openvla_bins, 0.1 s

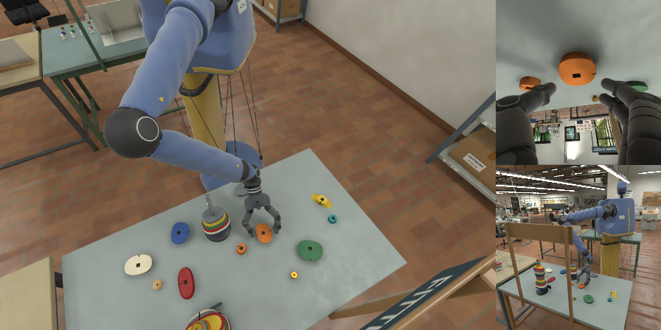R 69 283 1051, 23 95 23, 97 -23 0, 79, tips 0 -51 176, 15 50 178, -15 50 178. Base. Camera 1076, -1 -57 -82

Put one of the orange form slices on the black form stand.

128 131 133 128 128 128 132 128 128 128 128 128 128 128 128 128 128 128 128
